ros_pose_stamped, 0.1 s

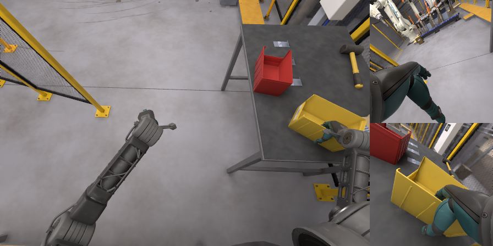R 201 -698 60, 0 0 -100, 52 -85 0, 60, tips 14 9 124, 21 84 126, 4 84 125, -12 85 122. L 523 2 102, 0 0 -100, -100 0 0, 96, tips 15 12 123, 21 -106 124, 4 -106 125, -13 -107 122. Base. Camera 215 -23 751, 38 -16 -91, -38 -92 0
right_pose: {position: {x: 0.2015, y: -0.6983, z: 0.0604}, orientation: {x: -0.963, y: -0.270, z: -0.001, w: 0.002}}
right_gripper: {position: 0.0600}
right_thumb: {thumb_x: 0.0145, thumb_y: 0.0093, thumb_z: 0.1243}
right_index: {index_x: 0.0210, index_y: 0.0842, index_z: 0.1255}
right_middle: {middle_x: 0.0040, middle_y: 0.0844, middle_z: 0.1249}
right_ring: {ring_x: -0.0124, ring_y: 0.0850, ring_z: 0.1217}
left_pose: {position: {x: 0.5233, y: 0.0021, z: 0.1023}, orientation: {x: -0.707, y: 0.707, z: 0.000, w: 0.000}}
left_gripper: {position: 0.0960}
left_thumb: {thumb_x: 0.0151, thumb_y: 0.0120, thumb_z: 0.1231}
left_index: {index_x: 0.0211, index_y: -0.1056, index_z: 0.1242}
left_middle: {middle_x: 0.0040, middle_y: -0.1062, middle_z: 0.1253}
left_ring: {ring_x: -0.0125, ring_y: -0.1069, ring_z: 0.1215}
base: {forward: 0.0000, left: 0.0000, turn_left: 0.000}

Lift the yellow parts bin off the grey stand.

right_pose: {position: {x: 0.2013, y: -0.6991, z: 0.0438}, orientation: {x: -0.963, y: -0.270, z: -0.001, w: 0.000}}
right_gripper: {position: 0.0601}
right_thumb: {thumb_x: 0.0146, thumb_y: 0.0091, thumb_z: 0.1243}
right_index: {index_x: 0.0210, index_y: 0.0839, index_z: 0.1252}
right_ring: {ring_x: -0.0125, ring_y: 0.0844, ring_z: 0.1217}
left_pose: {position: {x: 0.5229, y: 0.0019, z: 0.1021}, orientation: {x: -0.707, y: 0.707, z: 0.000, w: 0.000}}
base: {forward: -0.0001, left: -0.0002, turn_left: 0.000}
